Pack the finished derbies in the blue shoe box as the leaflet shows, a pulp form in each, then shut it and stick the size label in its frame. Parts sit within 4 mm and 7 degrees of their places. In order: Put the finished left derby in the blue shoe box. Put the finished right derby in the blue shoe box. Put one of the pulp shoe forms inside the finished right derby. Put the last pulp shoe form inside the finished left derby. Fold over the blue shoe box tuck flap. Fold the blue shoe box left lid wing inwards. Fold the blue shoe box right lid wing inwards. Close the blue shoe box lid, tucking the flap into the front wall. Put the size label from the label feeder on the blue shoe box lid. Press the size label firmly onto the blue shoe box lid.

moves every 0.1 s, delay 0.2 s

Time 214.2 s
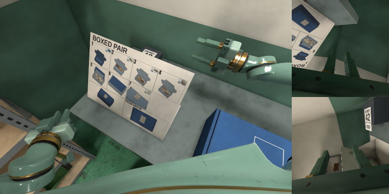C557 R544582355416504554504600499057e630546274 L423609303477546586404503473020e379585211 E488557

R483528510
R482532510500499500497
R482532510
R482531510499499500497
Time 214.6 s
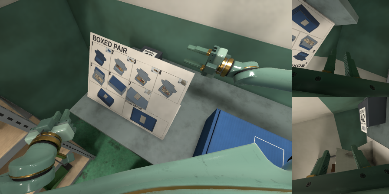C557 R537592358415504552504600499050e626553279 L423609303477546586404503473020e379585211 E488557

R482531510
R482531510500499499497
R481531510
R478528511500500500497
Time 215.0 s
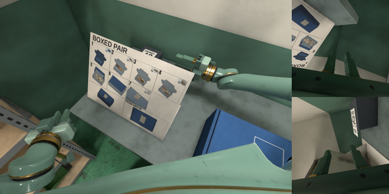C557 R530606362414504551504600498044e618564286 L423609303477546586404503473020e379585211 E488557

R476524510
R475519510499500500497
R477515509
R482510507500500499500
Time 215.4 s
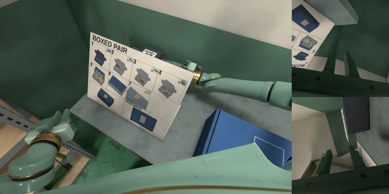C557 R521616366414504550504600499042e608573292 L423609303477546586404503473020e379585211 E488557

R488507505
R494504503
hold
R501500499500501500503
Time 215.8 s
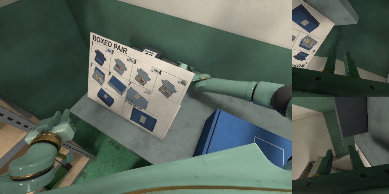C557 R513621370413504550504600499039e600577296 L423609303477546586404503473020e379585211 E488557

R501499499
R500499500500500500497
hold
R500500500
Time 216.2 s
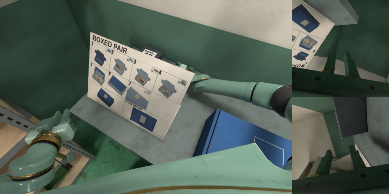C557 R513622370414504550504600499042e599578296 L423609303477546586404503473020e379585211 E488557

hold
hold
R496500501500500500497
R491501504500500501500
R486502506501500501497
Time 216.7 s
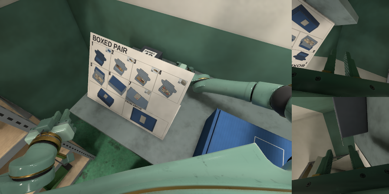C557 R513622370414505550504600499035e599578296 L423609303477546586404503473020e379585211 E488557

R482503507501500501500 L500500500
R481503508501500502497
R481503509
R481502510500501500497
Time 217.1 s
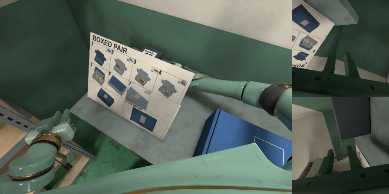C557 R508623372413503550503600500033e594580298 L423609303477546586404503473020e379585211 E488557

R482500510500501500500
R484500509500500500497
R486500508
R489500506500500500497
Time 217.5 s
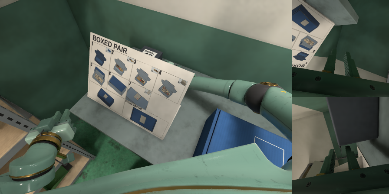C557 R499623377414501550502600500023e585582301 L423609303477546586404503473020e379585211 E488557

R492500503
R497500501
hold
hold
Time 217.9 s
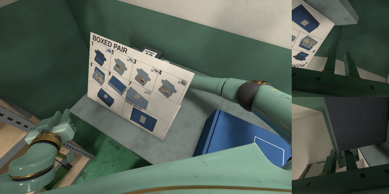C557 R494624379413501550501600500020e580583304 L423609303477546586404503473020e379585211 E488557

R500499500500500500494
hold
R500499500500500500495
hold
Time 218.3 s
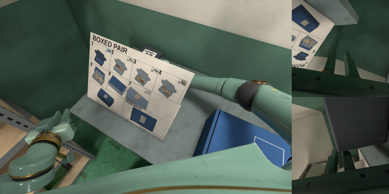C557 R494623379414501550501600500014e579583304 L423609303477546586404503473020e379585211 E488557

R500500500500500500497
hold
R500499499500500500497
hold
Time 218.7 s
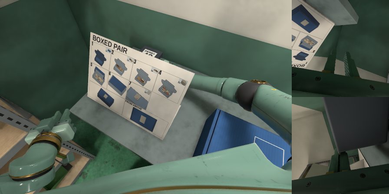C557 R494624379414501550502600500001e579582304 L423609303477546586404503473020e379585211 E488557

hold
hold
R500499500499500501500
R500497500497500501500
R500495500496500502500
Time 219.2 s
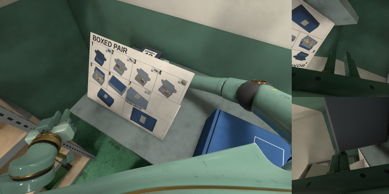C557 R494623379414501550502600500000e580582304 L423609303477546586404503473020e379585211 E488557

R501494500495500503500
R501494500495500503500
R500493500495500503500
R500494500495500503500
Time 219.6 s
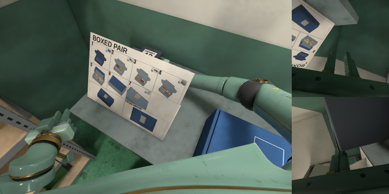C557 R494622379414502550499600494000e581581304 L423609303477546586404503473020e379585211 E488557

R501495501496500503500
R500497500497500502500
R500499500
hold
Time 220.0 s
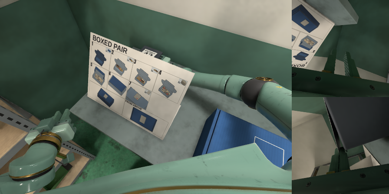C557 R495619380413501550494599487000e582580305 L423609303477546586404503473020e379585211 E488557

hold
R500497500498500501500
R500495500496500502500
R501493500495500503500
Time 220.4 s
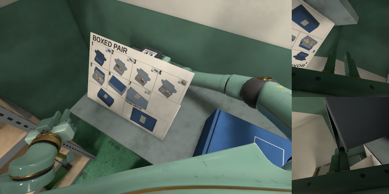C557 R495619380413501550494599486000e582580305 L423609303477546586404503473020e379585211 E488557

R501492501494500504500
R501492501494500504500
R500492501495500503500
R501492501496500502500
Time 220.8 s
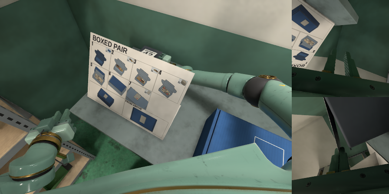C557 R495617380413501550489597479000e583578305 L423609303477546586404503473020e379585211 E488557

R501491501496500502500
R501490501497500502500
R500491501498500502500
R500492500498500501500
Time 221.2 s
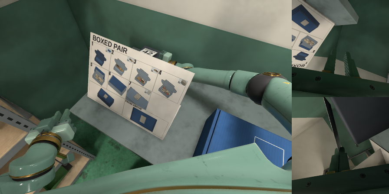C557 R495613380413502550486595472000e585576306 L423609303477546586404503473020e379585211 E488557

R501492500
R501492499
R500494499
hold
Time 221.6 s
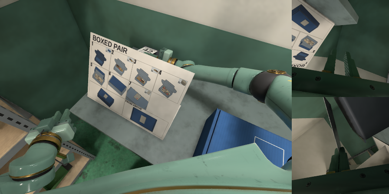C557 R495610380413502550484594470000e587575306 L423609303477546586404503473020e379585211 E488557

hold
R500499500
hold
R500499500
R500494500e499496499 L500495500e510504488
R500486499e498489498 L501486500e522506476
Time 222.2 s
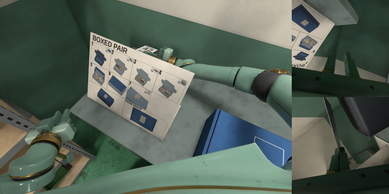C557 R495608380413502550484594470000e587574306 L423609303477546586404503473020e379585211 E488557

R501478499e498480497 L501478498e529503471
R501473499e499476498 L500473498e533501472
R500473499e500475498 L500473499e535500476
R500476500e498477498 L500476500e532497481
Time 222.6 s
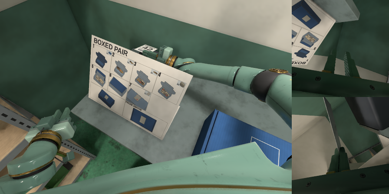C557 R495607382413501550484594470000e587574307 L423608304477546586404503473020e386591205 E488557

R500478500e497478498 L500478500e531494483
R500479500e496478498 L500479500e533494484
R499482499e495479498 L500481499e537493485
R500488499e494484498 L500487500e538494485
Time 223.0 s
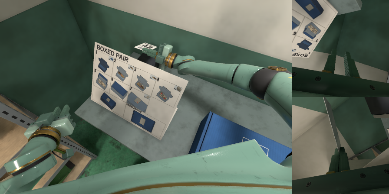C557 R495606384413502550484594470000e586572308 L423607306477546586404503473020e400598198 E488557

R500496500 L500495500e533499489
hold
hold
R500498500
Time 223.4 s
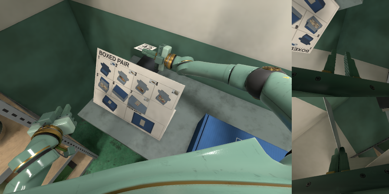C557 R494609386413502550484594470000e583574309 L422610308477546586404503473020e414604195 E488557

hold
B499499498
B493496489
B482492474
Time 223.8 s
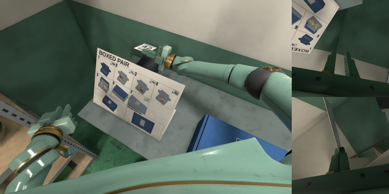C557 R494609385413502550484594470000e584574309 L422609308477546586404503473020e415605194 E488557

B472488458
B464484446
B458481438
B455481434
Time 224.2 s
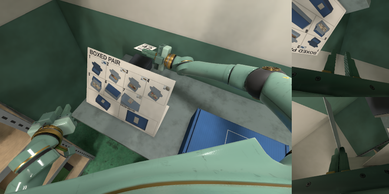C557 R494609385413502550484594469000e584574308 L423610308477546586404503473020e415605193 E488557

B457482436
B462484444
B470486455
B480490470
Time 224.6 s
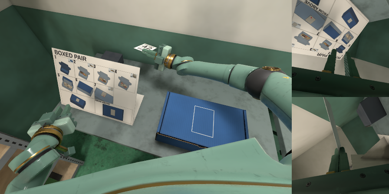C557 R494609385413502550484594470000e583574309 L422609308477545586404502473020e414605194 E488557

B491495485
B496495488
B494488477
B490479461
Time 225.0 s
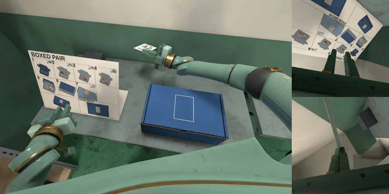C557 R494608386413501550484594470000e583574309 L422609308476545586404502472020e414605195 E488557

R507498498500500501500 B486472446
R505499499 B483468437
B481466431
B482466432
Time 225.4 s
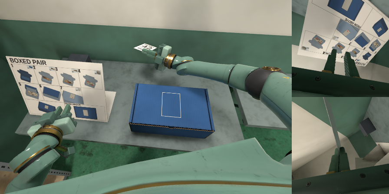C557 R494609385413502550484594470000e584574309 L422609308477546586404503473020e415605194 E488557

B483468437
B486473447
B490480461
B494489478
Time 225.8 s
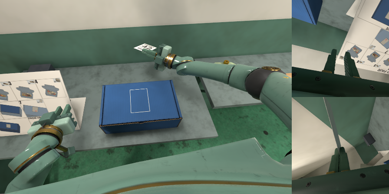C557 R494609385413501550484594469000e583574309 L422609308477546586404503473020e415605194 E488557

hold
hold
hold
hold
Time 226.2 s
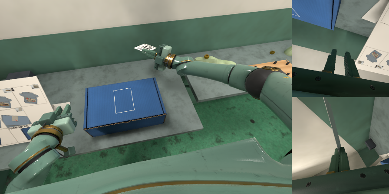C557 R494609385413501550484594469000e583574309 L422609308477546586404503472020e415605194 E488557

hold
hold
hold
hold
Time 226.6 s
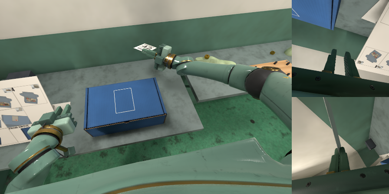C557 R494609385413501550484594469000e583574309 L422609308477546586404503473020e415605194 E488557

hold
hold
hold
R497500499500501498500
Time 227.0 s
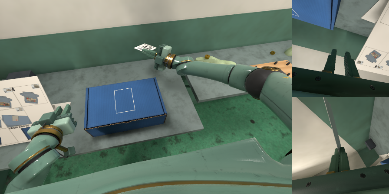C557 R494609385413501550484594469000e583574309 L422609308477546586404503473020e415605194 E488557

R494501499500503496500
R492502497500504493500e503499500
R488504492499503490500
R484506484499501487500e504498499
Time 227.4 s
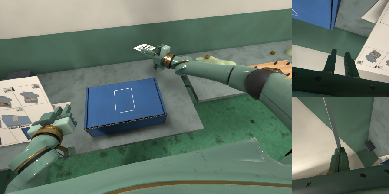C557 R492609385415505552487594470000e584575308 L422609308477546586404503473020e415605194 E488557

R480508473499497485500
R478508463499491484500
R480507459499488485500
R483504459500486487500e505492503
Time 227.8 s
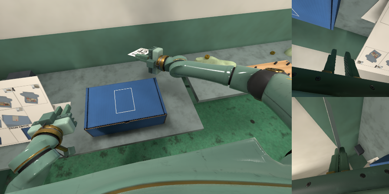C557 R485612377417522551506595469000e585575308 L422610308477546586404503473020e415605194 E488557

R484502455501483489500e505503496
R484500443501478488500e505511491
R485495436503474488500e505510491
R490493435504472488500e504506494
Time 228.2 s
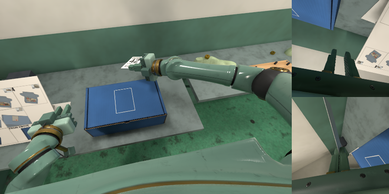C557 R479614358413537532530592473000e587574307 L422609308477546586404503473020e415605194 E488557

R494491436505472490500e503502497
R498491442505473491500e502499500
R501491451504477493500
R502492462503481495500e500497502
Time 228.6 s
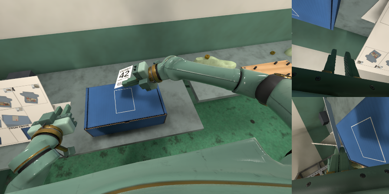C557 R476611332414551502551586495000e590577305 L422609308477546586404503473020e415605194 E488557

R502494476502487497500
R501497488
R501499497500498500500
hold
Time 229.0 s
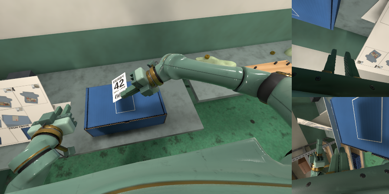C557 R477608318419556484555583512000e590575305 L422609308477546586404503473020e415605194 E488557

hold
hold
hold
R500501500 L502500501498503501503
R500502501 L504500503497506502500
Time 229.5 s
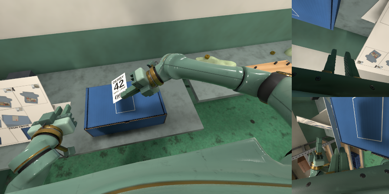C557 R477609318419556483555583512000e590575305 L422609308477546586404503473020e415605194 E488557

R500504501 L507499505495510504500
R500504500 L508499507494513505496
R500505499 L509500507493514505500
R500505500 L509500507493513504500
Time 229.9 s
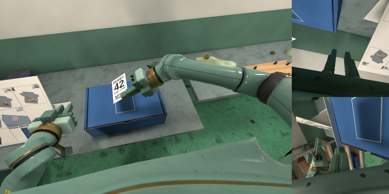C557 R477610318419556483555583512000e590576305 L425609310484549585402497483020e410604197 E488557

R500505500 L509500507493513504500
R500504500 L509500506493514505497
R500504500 L509500506493514505507
R500505500 L509499506493513504500
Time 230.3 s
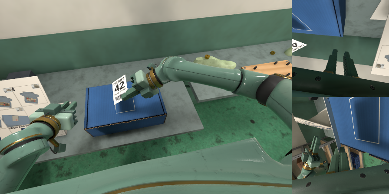C557 R477612318419556483555583512000e589577304 L428609313497557582401490503013e400601205 E488557

R500505500 L509500506493513504500
R500505500 L508500506493514505497
R500504500 L509500505493514505507
R500504500 L509499505493514504500
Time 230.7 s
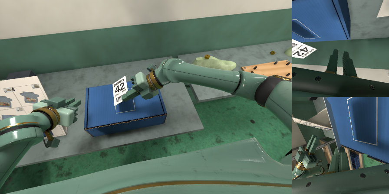C557 R477614319419556483555583512000e589578304 L432609316508565575404484524013e392597215 E488557

R501504500 L509499505493513504500
R501504500 L508499505493513504500
R500505500 L508500506493514505500
R500505500500500499500 L508500506493514505500
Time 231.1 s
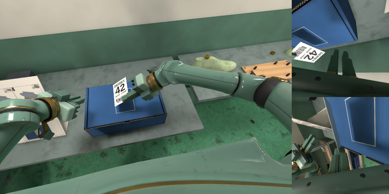C557 R478616319419556483555583512000e589579303 L436609319517573566412481544010e386593225 E488557

R501505500 L508501505493513505503
R501504500 L510502505493513504497
R500505499 L512504505493514504497
R500505499 L513505505493514505503
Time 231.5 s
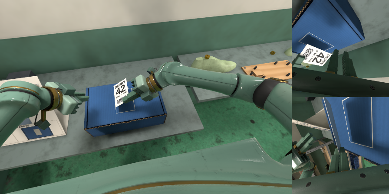C557 R478618319420557483556582512000e589579303 L439610321523581554424481562011e384589236 E488557

R500505500 L514507505494513505500
R500505500 L515508505494513505500
R501505500 L514508505493513505500
R501504500 L514507505493513504497
